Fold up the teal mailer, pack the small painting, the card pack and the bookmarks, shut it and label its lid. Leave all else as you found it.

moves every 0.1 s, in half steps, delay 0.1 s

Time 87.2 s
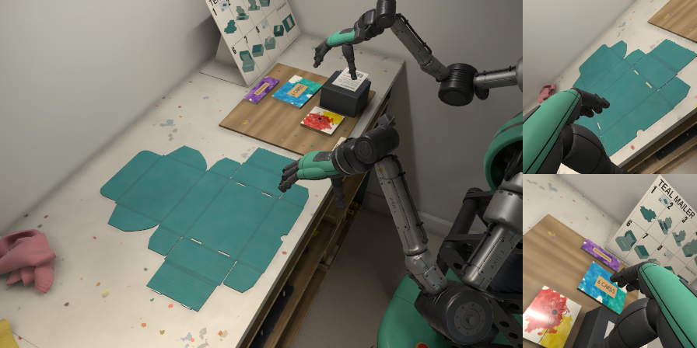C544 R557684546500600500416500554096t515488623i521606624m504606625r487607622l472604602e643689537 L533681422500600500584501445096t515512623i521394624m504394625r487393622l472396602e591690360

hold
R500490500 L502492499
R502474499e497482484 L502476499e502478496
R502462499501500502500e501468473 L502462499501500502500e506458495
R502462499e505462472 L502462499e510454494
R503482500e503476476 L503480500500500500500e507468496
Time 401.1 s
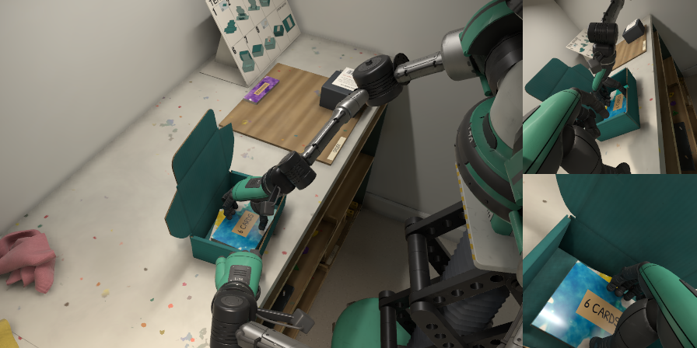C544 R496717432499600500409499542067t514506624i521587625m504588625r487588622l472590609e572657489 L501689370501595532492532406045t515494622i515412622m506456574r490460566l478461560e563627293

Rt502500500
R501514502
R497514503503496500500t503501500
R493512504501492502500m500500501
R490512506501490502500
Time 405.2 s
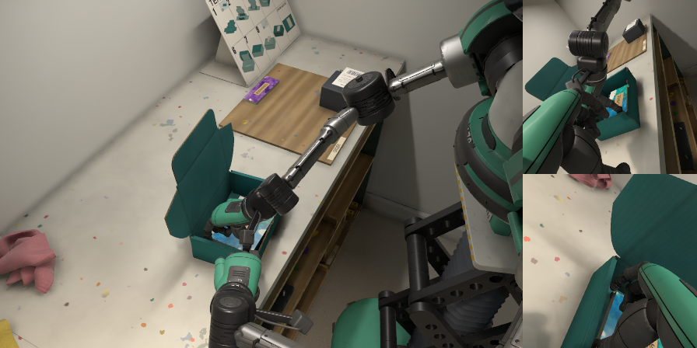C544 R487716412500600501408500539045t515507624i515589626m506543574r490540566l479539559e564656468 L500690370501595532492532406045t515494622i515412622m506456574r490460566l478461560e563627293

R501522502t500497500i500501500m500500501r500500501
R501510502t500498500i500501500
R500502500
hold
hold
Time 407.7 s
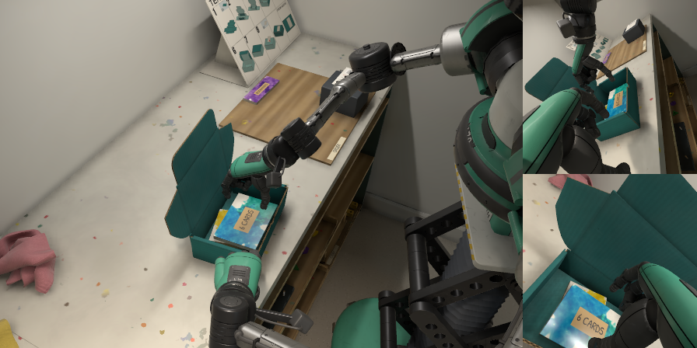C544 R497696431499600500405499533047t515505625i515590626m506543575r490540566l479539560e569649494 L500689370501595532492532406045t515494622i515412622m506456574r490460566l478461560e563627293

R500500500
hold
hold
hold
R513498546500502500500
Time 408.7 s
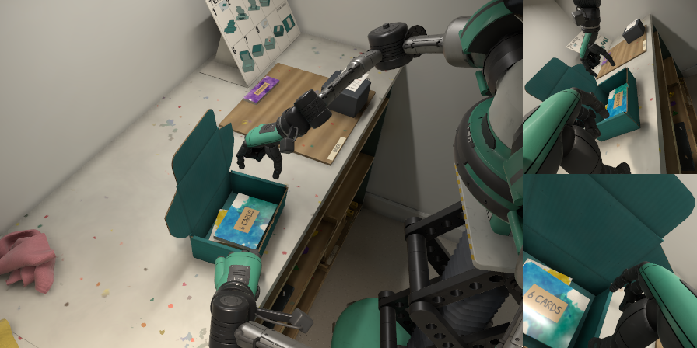C544 R505695458499600500407499535047t515505625i515590626m506543575r490540566l479539560e585644515 L500689370501595532492532406045t515494622i515412622m506456574r490460566l478461560e563627293

R527496606500504500500e571466558
R524498608500504500500e571462552
R516498610500504500500e563460543
R507500610500504500500e558462534
R501500609500504500500e551466525
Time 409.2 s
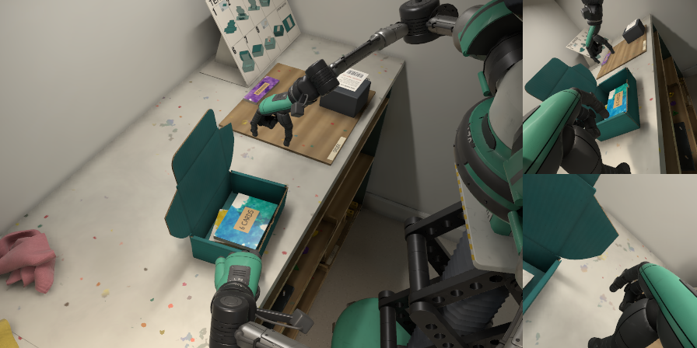C544 R511695485499600501408498539047t515505625i515590626m506543575r490540566l479539560e601636526 L500690370501595532492532406045t515494622i515412622m506456574r490460566l478461560e563627293

R497498608500506500500e543468519
R496498609
R496498609501504502500
R496498609501504502500
R496498609500504500500
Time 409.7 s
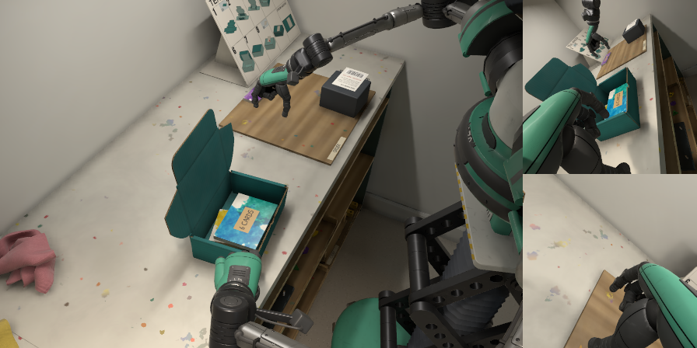C544 R511694517498600501409498542047t515505625i515590626m506543575r490540566l479539560e614627531 L500689370501595532492532406045t515494622i515412622m506456574r490460566l478461560e563627293

R496496609500506500500
R496494609
R497496608500504500500
R497500608501504502500
R496500609501504502500
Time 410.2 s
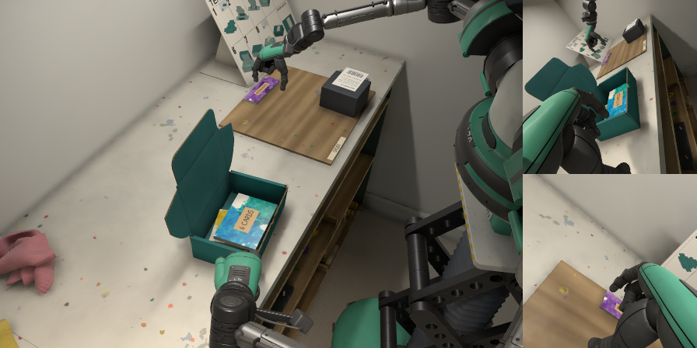C544 R510694547499600501411498546047t515505625i515590626m506543575r490540566l479539560e616625532 L500689370501595532492532406045t515494622i515412622m506456574r490460566l478461560e563627293

R496498609500504500500
R496498609500506500500
R498498602
R499498564503502500500
hold
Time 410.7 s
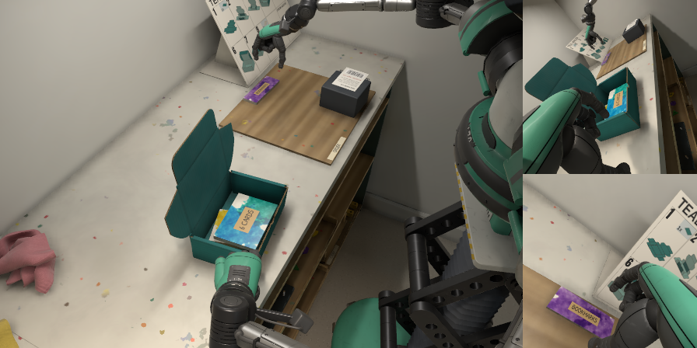C544 R510694574499600500413499549047t515505625i515590626m506543575r490540566l479539560e609629530 L500689370501595532492532406045t515494622i515412622m506456574r490460566l478461560e563627293

hold
hold
hold
Rt500498500i501502500m500500504
Rt500493500i502508500m499502519r500498511l500499504
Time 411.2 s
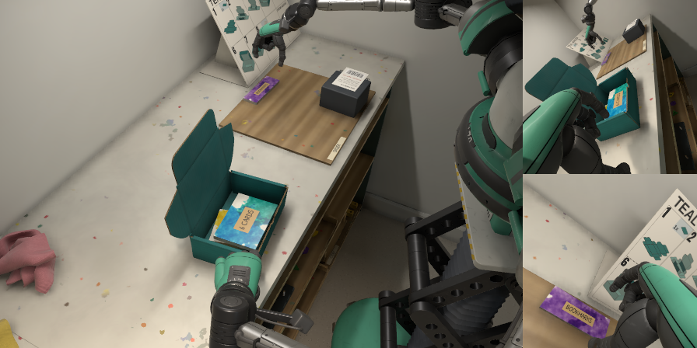C544 R510693574499600501413498549048t515504625i515590626m506543576r490540566l479539560e609629530 L500689370501595532492532406045t515494622i515412622m506456574r490460566l478461560e563627293

Rt500488500i504513499m498523541r498512541l500500525
Rt500488499i505512498m498555543r497546553l497522545
Rt500490498i504507499m499552527r497564539l493558538
Rm500533508r499552513l492562515
R500500500t500497499i500501500m500515500l496540496
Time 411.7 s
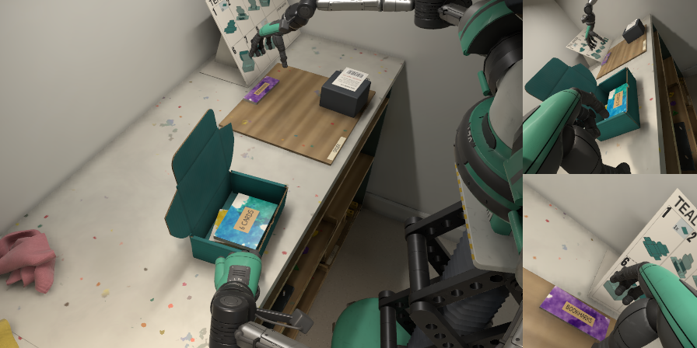C544 R510693574499600501413498549096t515489623i521605624m504595626r487591624l474578610e609629530 L500689370501595532492532406045t515494622i515412622m506456574r490460566l478461560e563627293

Rm500509500r501509498l500512495
Rl500505497
Rr500502499
R500504500t500508502i500498501m500498500r500498500l500501500e498494501
R494530505t500514501i500492501m500492499r500492500l500495503
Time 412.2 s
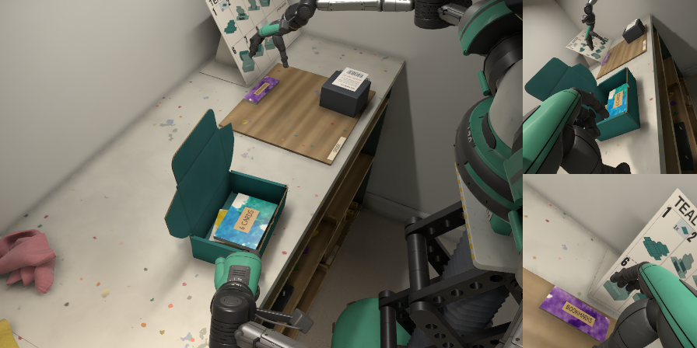C544 R510694574499600501413498549096t515489623i521605624m504606626r488606622l472605602e608628530 L500689370501595532492532406045t515494622i515412622m506456574r490460566l478461560e563627293

R487556509t500516501i500489501m500489500r500488500l501491505
R485570507t500512500i500488500m500489500r500489500l501491504
R487570506500502500500t500505500i500489500m500488500r500488500l501490504
R490564503t500503500i500499500m500499500r500495500l500495502
R494554502500500500500t500509500i500498500m500499500r500495500l500496502
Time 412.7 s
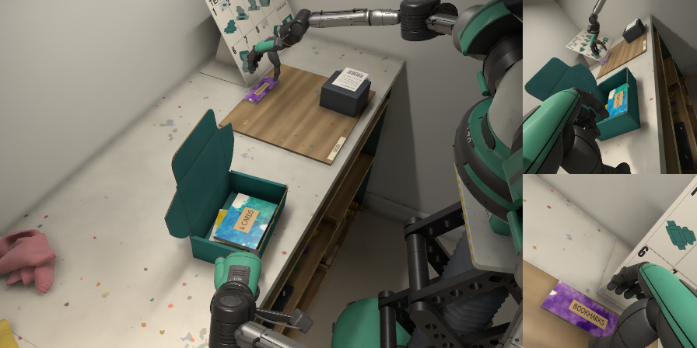C544 R507710575499600501413499550068t515506624i521588626m504590625r488589622l473592608e601635526 L500689370501595532492532406045t515494622i515412622m506456574r490460566l478461560e563627293

R497544503500500497500t500501500i500498500m500497500
R500538500t500502500i500498500m500497500
R499530498t500496500i500498500m500496500
R500524500
R498512501
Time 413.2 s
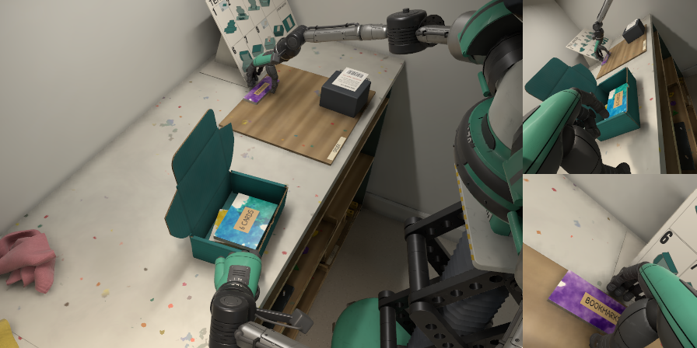C544 R506721575500600500413500550064t515508624i521587626m504587625r488587622l473588610e592642520 L500689370501595532492532406045t515494622i515412622m506456574r490460566l478461560e563627293

hold
hold
hold
Rt500505500i500495500m500494500r500495500l499498500
Rt500510500i500489500m500490500r500490500l499492500
Rt500504500i500499500m500499500r500495500l500496499
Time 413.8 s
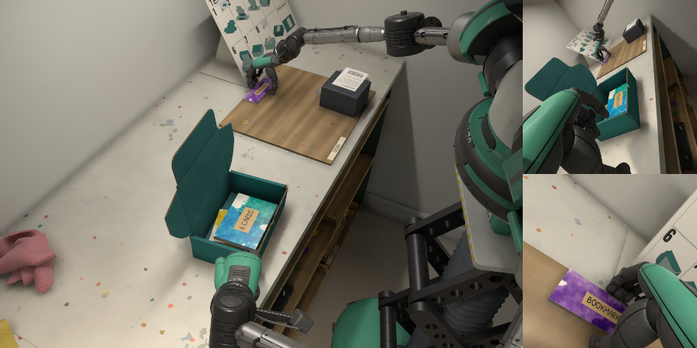C544 R506721576500600501413500550054t515512625i521581626m504581626r488582622l473583611e591642519 L500689370501595532492532406045t515494622i515412622m506456574r490460566l478461560e563627293

Rt500508499i500497499m500498499r500495500l500495498
Rt500510499i500496499m500497499
Rt500510499i500494500
Rt500510499i500494500m500496500l500497500
Rt500511499i500494500m500496500l500497500
Ri500494499r500498499l500497500
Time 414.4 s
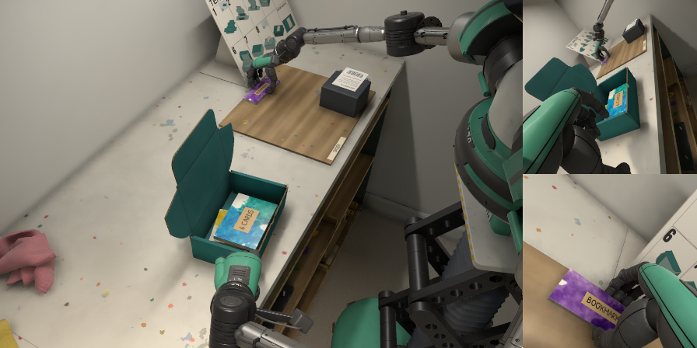C544 R506721576500600501413500550046t515518624i521578625m504578625r488578622l473576609e591642519 L500689370501595532492532406045t515494622i515412622m506456574r490460566l478461560e563627293

Rt500511498i500493499m500496499l500498500
hold
Rr500499500
hold
R502494499
R502482499
R503466500
R507456496
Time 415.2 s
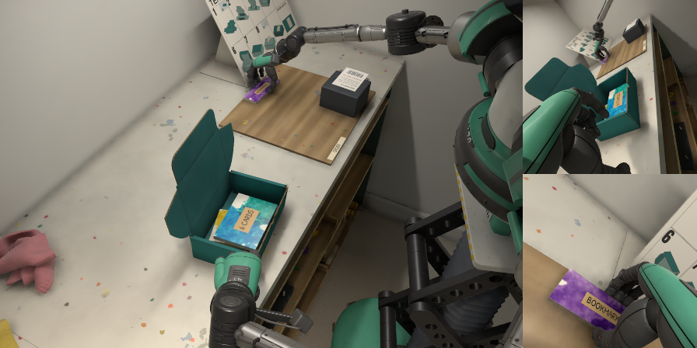C544 R506720576501600501413500550046t515517624i521578625m504578625r488578621l472574609e593641520 L500690370501595532492532406045t515494622i515412622m506456574r490460566l478461560e563627293

R513450494
R516448491
R513460491
R506482495
R502496499
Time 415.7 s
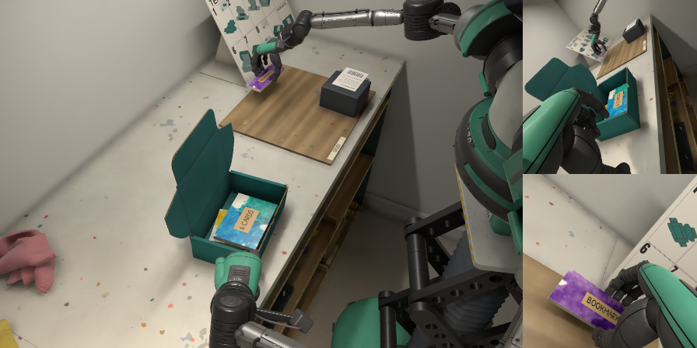C544 R509707574500600501413500550046t515517624i521578625m504578625r488578621l472574609e603634527 L500689370501595532492532406045t515494622i515412622m506456574r490460566l478461560e563627293

hold
hold
R505494459500498500500
R509488418500496500500e543470519
R512488403
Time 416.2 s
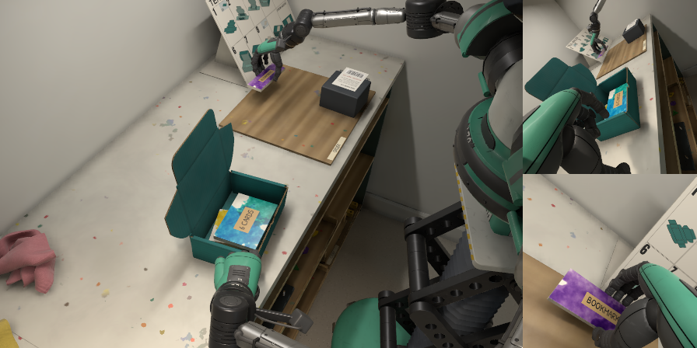C544 R509707568500600501413500549046t515517624i521578625m504578625r488578621l472574609e608631529 L500690370501595532492532406045t515494622i515412622m506456574r490460566l478461560e563627293

R510486402497496500500
R510488402
R509488406500496500500
R510488404500496500500
R510486404499496498500
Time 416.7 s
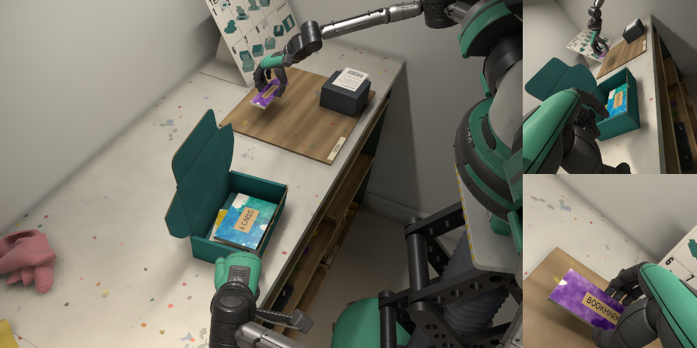C544 R512704544500600501411500546046t515517624i521578625m504578625r488578621l472574609e614628531 L500690370501595532492532406045t515494622i515412622m506456574r490460566l478461560e563627293

R510486404499496498500
R507488404499496498500
R509488406499496498500
R509488406500496500500
R503490405498496501500
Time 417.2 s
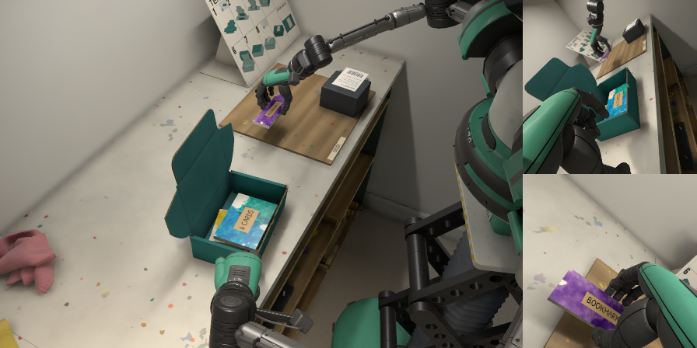C544 R514700518500600501410500543046t515517624i521578625m504578625r488577621l472574609e615628531 L500689370501595532492532406045t515494622i515412622m506456574r490460566l478461560e563627293

R499494406499496498500
R493496409499496498500e459522485
R487498411500496500500
R483500412500496500500
R481502413499496498500
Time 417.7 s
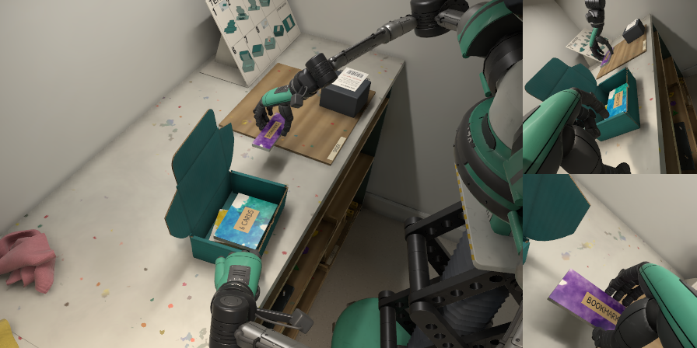C544 R512699490500600500408500540046t515517624i521578625m504578625r488577621l472574609e604636527 L500689370501595532492532406045t515494622i515412622m506456574r490460566l478461560e563627293

R478500413500496500500
R478500413500496500500
R480500415500496500500e445526460
R480500415e445522457
R480500415500496500500e446522452
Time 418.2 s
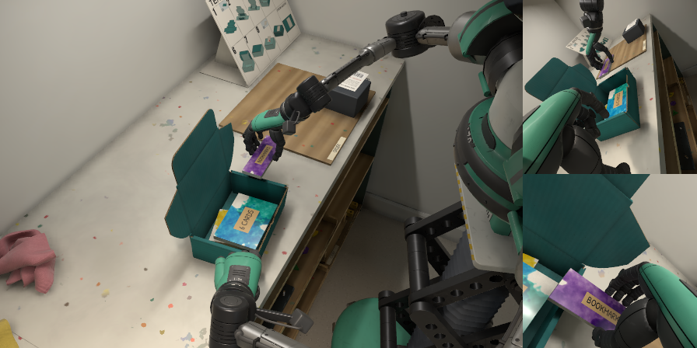C544 R505699467500600500407500537046t515517624i521578625m504578625r488577621l472574609e588644516 L500689370501595532492532406045t515494622i515412622m506456574r490460566l478461560e563627293

R481498413e449522449
R480498415e450520445
R480500415500496500500e453518442
R480500415e456514440
R482502421500496503500e461512442
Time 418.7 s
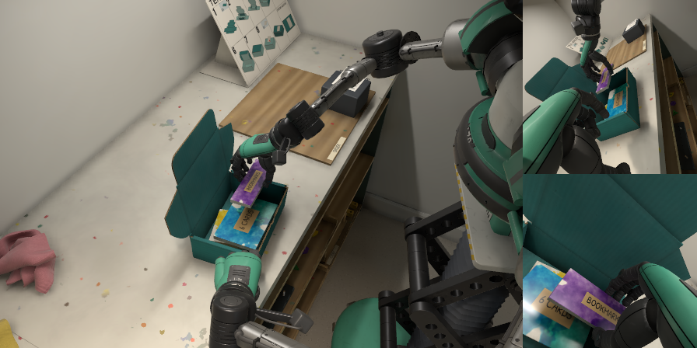C544 R500699445501600500406501534046t515517624i521578625m504578625r488577621l472574609e577649504 L500689370501595532492532406045t515494622i515412622m506456574r490460566l478461560e563627293

R490500451
hold
hold
hold
hold
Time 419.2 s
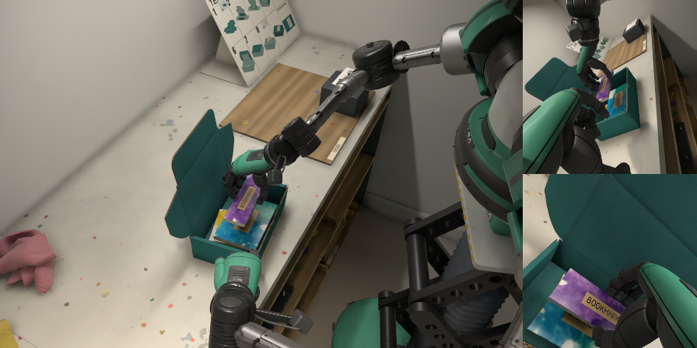C544 R497699435500600500406499533046t515517624i521578625m504578625r488577621l472574609e571650497 L500689370501595532492532406045t515494622i515412622m506456574r490460566l478461560e563627293

hold
R496524495
R492548491
R493556492
R493552492500500500500
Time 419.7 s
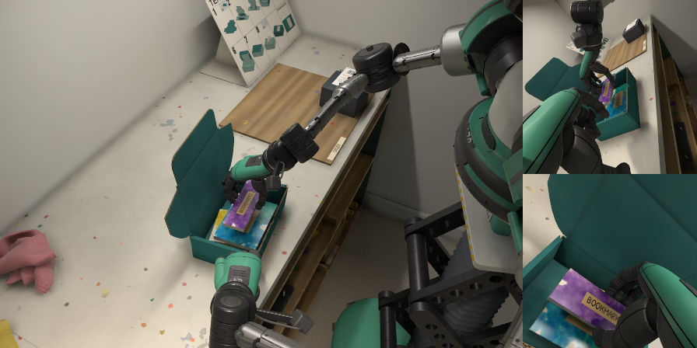C544 R496706433500600500405500533046t515517624i521578625m504578625r488577621l472574609e572653494 L500689370501595532492532406045t515494622i515412622m506456574r490460566l478461560e563627293

R496540495
R500528497
R502522499
R501520502
R501512502
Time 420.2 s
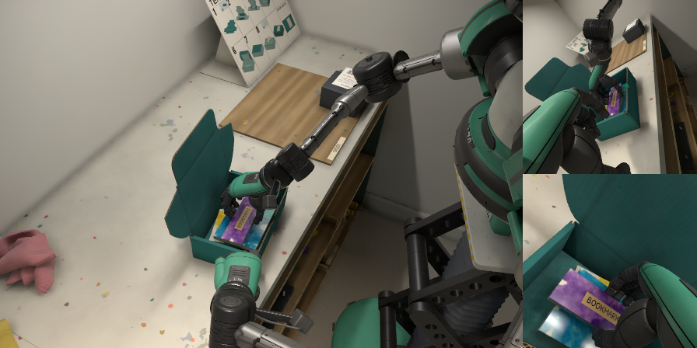C544 R496716433500600500405500533046t515517624i521578625m504578625r488577621l472574609e573656491 L500689370501595532492532406045t515494622i515412622m506456574r490460566l478461560e563627293

R500504500
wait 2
Rt500508499i500495500
Rt500503500i500498500m500499500r500500501
Rt500499500i500501500m500501500r500501500l500501500
Rt500499500m500502500r500502500l500502500
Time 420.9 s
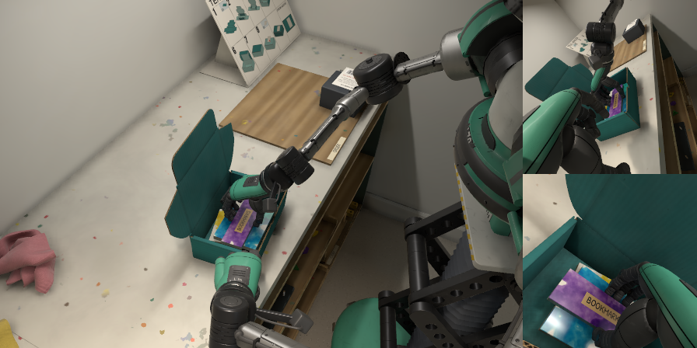C544 R496717433500600500405500533048t515516624i521579625m504579625r488578622l472575609e573656491 L500689370501595532492532406045t515494622i515412622m506456574r490460566l478461560e563627293

Rt500499500i500502500m500502500r500502499l500503500
Rt500498500i500503500m500502500r500503500l500503500
Rt500494500i500506500m500505500r500506500l500507500
Rt500493500r500506500l500511500
Rr500504500
hold
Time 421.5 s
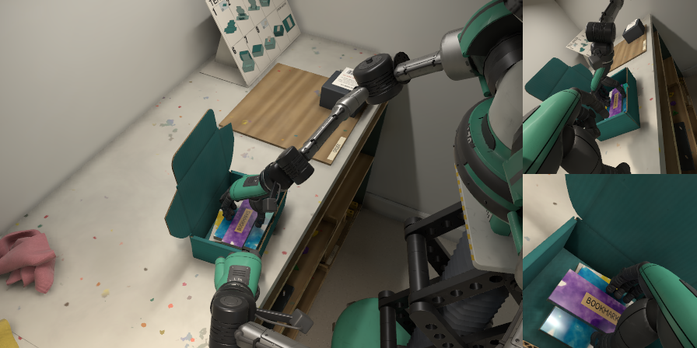C544 R495717433500600500405500533060t515510624i521585625m504584625r488585621l472586609e573656491 L500689370501595532492532406045t515494622i515412622m506456574r490460566l478461560e563627293

hold
hold
R501478502e495488507 L517510535502490499500
R501454504501502502500e493480514 L531518563505482496500
R502432506e493478516 L525512547504486499500
R505416503500500503500e492474518 L511502516
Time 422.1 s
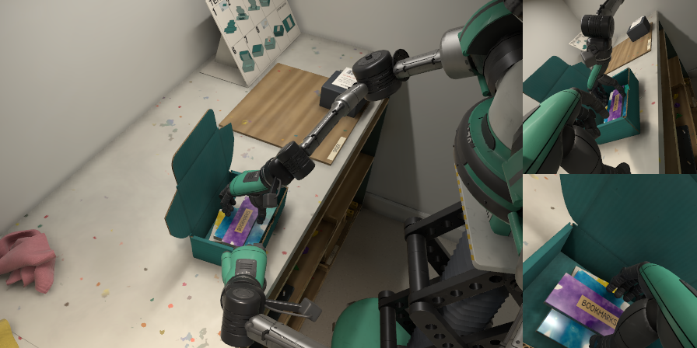C544 R496710433499600501406499534062t515508624i521585625m504585625r488586621l472588609e572653494 L504692378501594534500534406045t515494622i515412622m506456574r490460566l478461560e564628292

R501406504502496506500
R497400508502492509500
R498398510503490510500
R499396514502490511500
R500394516502490511500e497458527
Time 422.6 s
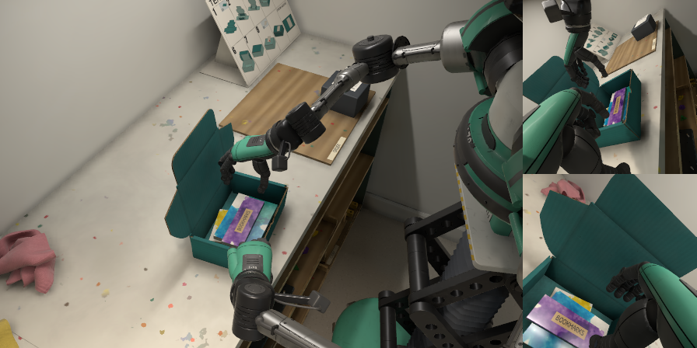C544 R495686435492600502405492529062t515508624i521585625m504585625r488586621l472588609e571647499 L505692378499594535501535406045t515494622i515412622m506456574r490460566l478461560e565628292

R499396514503490513500e495456525
R498396513505490512500e496458520
R499396514505490512500e496460517
R498394513503490513500e497460515
R499404511502492511500e498464513
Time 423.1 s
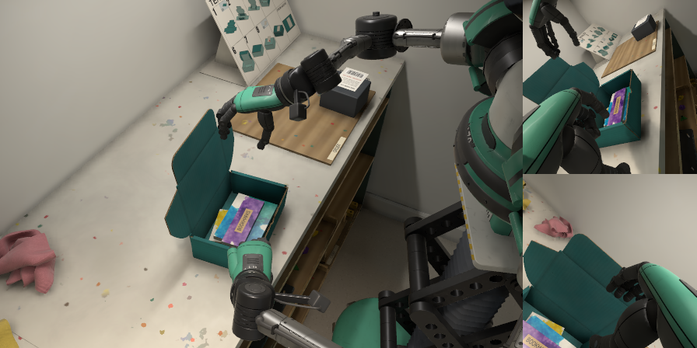C544 R495657439480598504404479519062t515508624i521585625m504585625r488586621l472588609e570635505 L505692378499594535501535406045t515494622i515412622m506456574r490460566l478461560e565628292

R501438507501494507500
hold
hold
hold
hold
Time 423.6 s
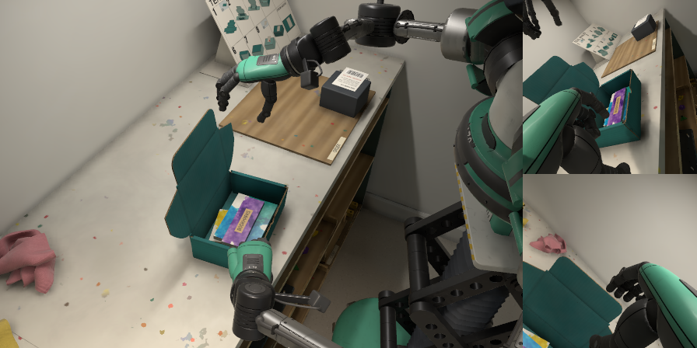C544 R494644441474597504405474514062t515508624i521585625m504585625r488586621l472588609e570630507 L505692378499594535501535406045t515494622i515412622m506456574r490460566l478461560e565628292

hold
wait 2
B501503495
B503512481
B506522464
B508530452
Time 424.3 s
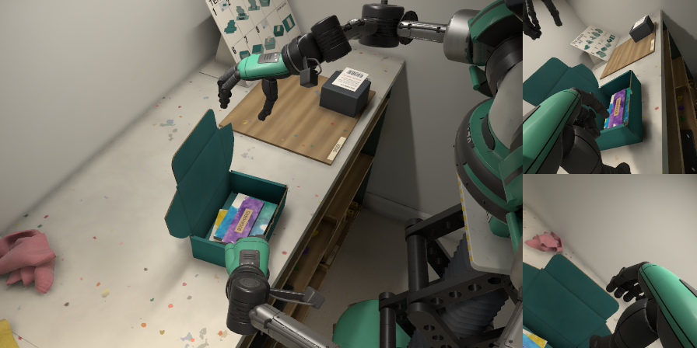C544 R495644444474597505406474520062t515508624i521585625m504585625r488586621l472588609e574630505 L502691381501594534496534406045t515494622i515412622m506456574r490460566l478461560e556628291

B509532450
B508527457
R500500503 B505517471
hold
hold
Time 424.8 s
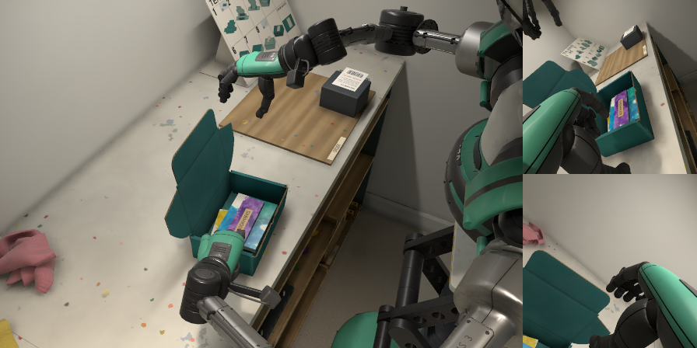C544 R494644447476597509409474532062t515508624i521585625m504585625r488586621l472588609e582630499 L493692385506594534484535408045t515494622i515412622m506456574r490460566l478461560e537628289

hold
hold
hold
hold
hold
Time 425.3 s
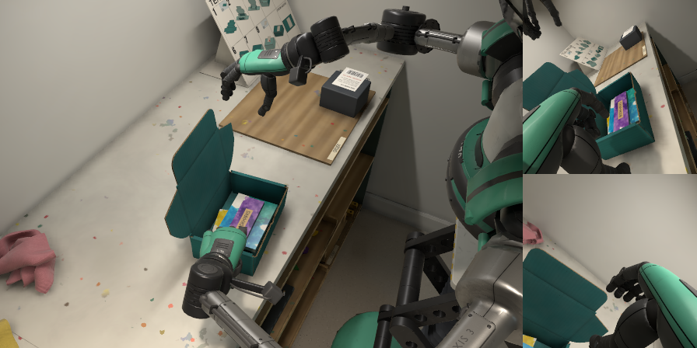C544 R495644448476597509409474532062t515508624i521585625m504585625r488586621l472588609e582630499 L494692385506594534484535408045t515494622i515412622m506456574r490460566l478461560e537628289

hold
hold
hold
hold
Rt500496501i499505501m500492498r500496500l500499500
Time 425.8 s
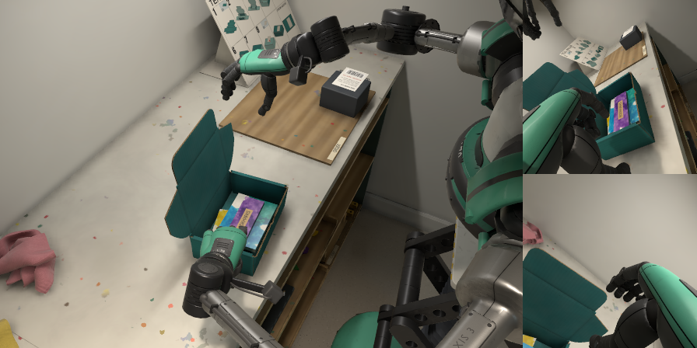C544 R495644448476597509409474532062t515508624i521585625m504585625r488586621l472588609e582630499 L494692385506594534484535408045t515494622i515412622m506456574r490460566l478461560e537628289

Rt500489501i497512501m501471483r500481493l502486501
Rt500484499i495516499m501463465r501460473l505463492
Rt500485498i496513497m502473459r502462455l507452466
Rm501488472r501479456l504469453
Ri499503499r500494476l501492465
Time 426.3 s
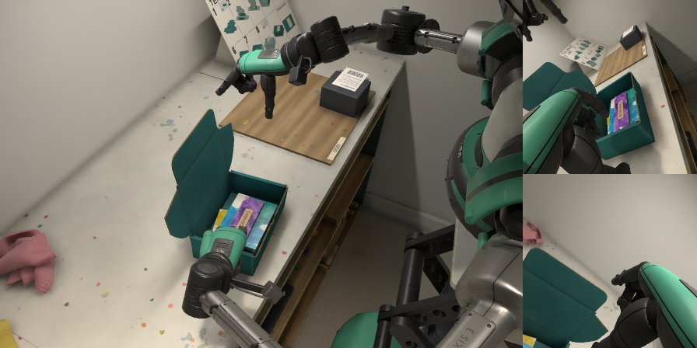C544 R495644448476597509409474532069t515490624i516602625m506546585r489542584l479540587e582630499 L494692385506594534484535408045t515494622i515412622m506456574r490460566l478461560e537628289

Rm500498493r501499494l499502484
Rm500500495r501500498l500501496
Rr501500498
Rr500500497l501500498 Lt498501499i500499500
Lt500504501i501495502m500500508r500501503
Lt501510502i503493503m499494527r499503519l501503510
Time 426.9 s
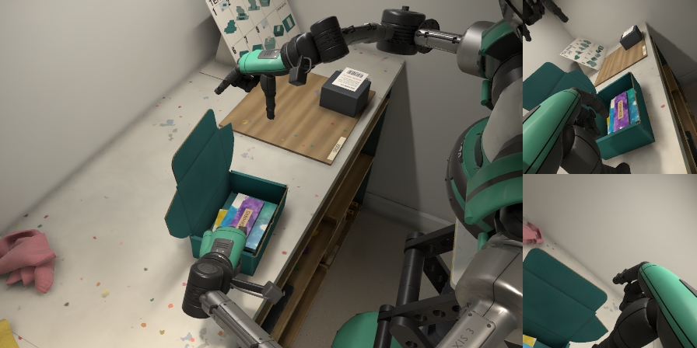C544 R495644448476597509409474532072t515488623i515606624m506544574r490540568l478539561e582630499 L494692385506594534484535408045t514494622i515412622m506456574r490460566l478461560e537628289

Lt502512502i505489502m498468545r498481546l500495534
Lt502512501i505490501m499446540r496448551l495465547
Lt500508499i502494500m499452521r498434531l491436530
Li501495499m500473504l494449509
Lm500485499l499473494
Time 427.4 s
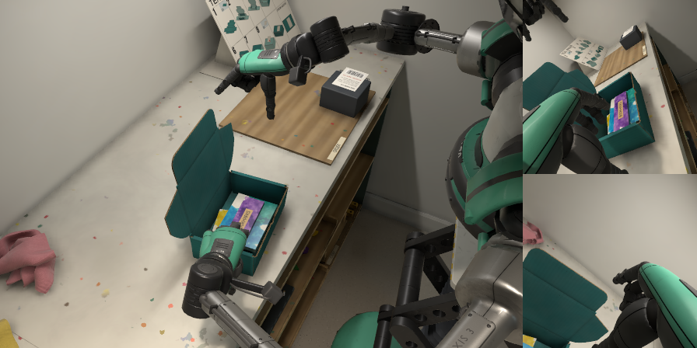C544 R495644448476597509409474532072t515488623i515606624m506544574r490540567l479539559e582630499 L494692385506594534484535408095t516511623i520397625m504404626r487405623l472413610e537628289

Lr500494499l500489495
Ll500493496
hold
hold
hold
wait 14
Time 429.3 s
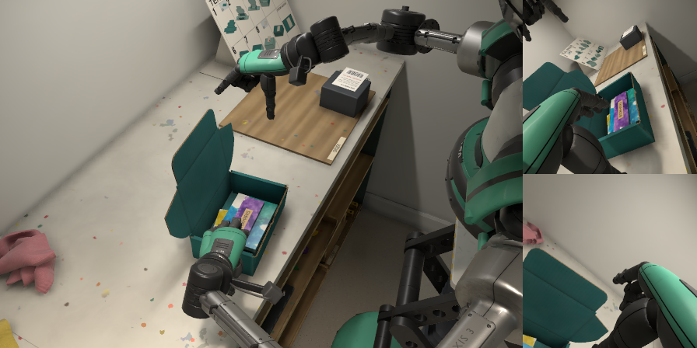C544 R495644448476597509409474532072t515488623i515606624m506544574r490540567l479539559e582630499 L494692385506594534484535408096t515512623i521394624m504394625r487393622l472397603e537628289

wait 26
R464508494498500494500t500506501i500498500 L494512539500510500500t500492502i500502501m500503501r500502500l500502501
R426516487495500488500t500512501i500493501 L488526576500522500500t500486501i500507501m500509500r500508500l500506503
R407520487495500485500t500515501i500488501 L485538584499524498500t500483501i500511501m500513500r500511500l500510505
R407522487495500485500t500512500i500485501 L486544570500518500500t500487500i500513500m500512500r500511500l500511504
R419524485497500487500t500512500i500486501 L494548542500510500500t500488500i500511500m500512500r500511500l500512502
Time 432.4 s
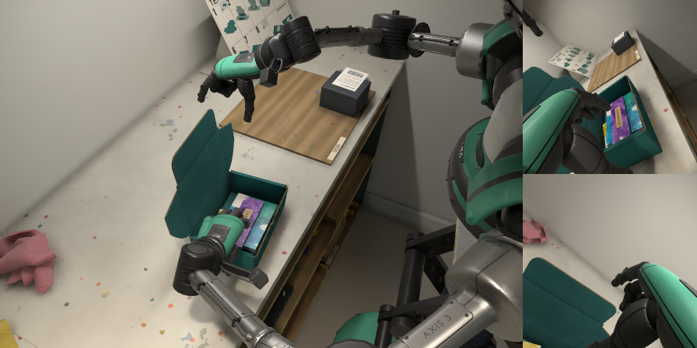C544 R483647446483598506407482533056t515500624i515598625m506544574r490540567l479539559e573630492 L493697398511594533473534410081t515498624i521402625m504402625r487401622l473405607e529634302

R437528485497500490500t500513500i500487500 L502550514500504500500t500488500i500512500m500512500r500511500l500511501e492522531
R468532490498500494500t500514500i500488500 L504552499t500489500i500512500m500512500r500511500l500510500e498520520
R495540497499500498500t500511500i500489500 L503550497t500497500i500512500m500512500r500512500l500504500e502522514
R504544499499500498500t500502500i500497500r500500499 L501532502t500498500i500505500m500505500r500506500l500503500e502514509
R506542500t501510498i501488498m500500498r500500498l500500498 Lt500502500i501500500m499500500r500505500
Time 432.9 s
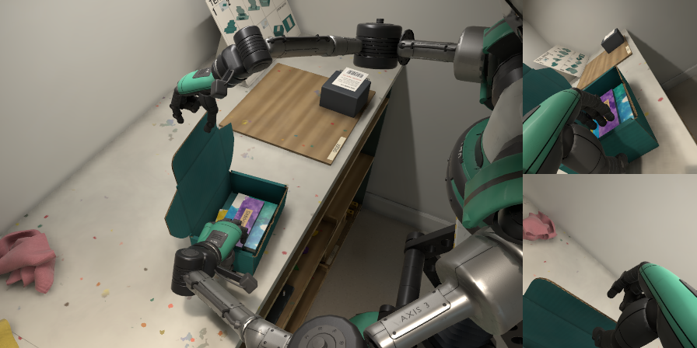C544 R470656444492600503406492533026t515519624i515576626m506544574r490540567l479539559e566630482 L492711403513594533468535412046t515483624i521422625m504422625r487419622l473422609e526641311

R503522500499500498500t500501500i499497500m501500500r500501500l500500501 Lt500493499i500503499m500501499r500503500
Rt500505499i500494499m501500500r500501500l500500501 Lt500499500i500503500m500502500
Rt500514497i501486497m500500498r500501498l500500498 Lt500495500i500503500
Rt500498500i500502500m499500501r500499500l501500500 Lt501486497i500508499m500505499
R500500500t500494501r500499501l500500501 Lt500501500i500499500m500501500
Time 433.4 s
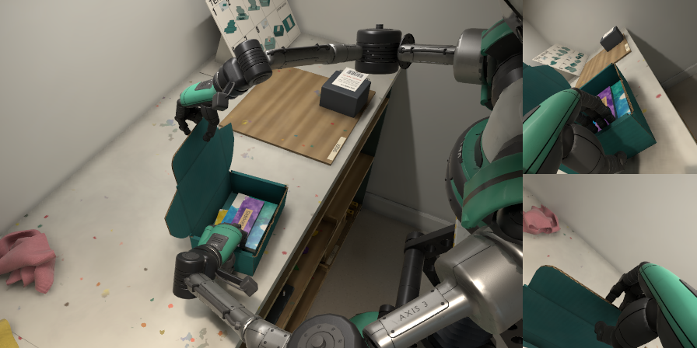C544 R470662444494600503406493533011t515528623i516565624m507544573r490541565l479539559e566633482 L492712403512594532468535412039t515480624i521426625m504425625r487425622l472423609e526642312

Ri499509502m500500502
Li500496501
L500498500
hold
hold
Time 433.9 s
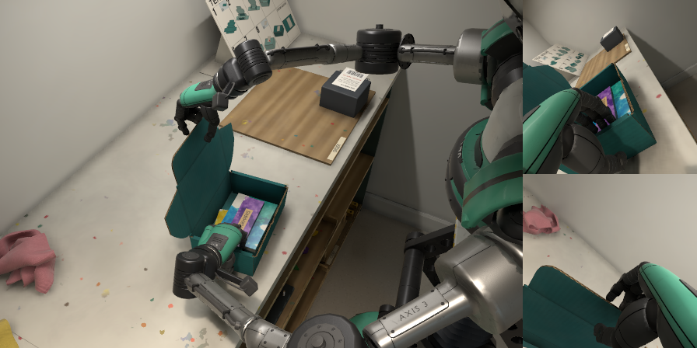C544 R470662444494600503406493533021t515522624i515571626m506544574r490540566l478539560e566633482 L492712403512594532468535412040t515481624i521426626m504426625r487425622l472423609e526642312

hold
Rt500504500i500495500 Lt500495500i500506500m500505500r500506500l500504500
hold
Rt500504501i500494500 Li500506500m500505500r500506500l500505500
Rt500503501i500494500 Lt500496500i500506500m500505500r500506500l500505500
Rt500504500i500494500 Li500506500m500504500r500506500l500505500
Rt499506500i500494500 Lt500497500i500506499m500505500r500506500l500505500
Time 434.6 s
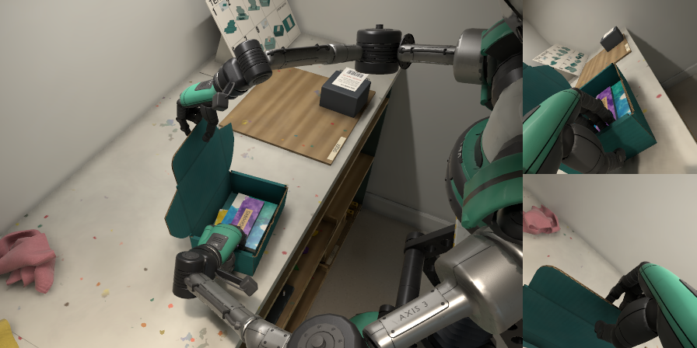C544 R470662444494600503406493533013t515527625i515565626m506544574r490540566l478539560e566633482 L492712403512594532468535412027t515475624i521433626m504432625r487433622l472429609e526641312

Rt500506500i501494500 Lt500496500i500506499m500505500r500506500l500505500
Rt500505500i501494500 Li500505500m500505500r500506500l500505500
Rt500506500i501494500 Lt500496500i500499500m500505500r500501499l500506500
Rt500506500i501494500 Lt500496500m500505500r500500499l500506500
Rt500506499i500495499 L499500498t499496500m500505500
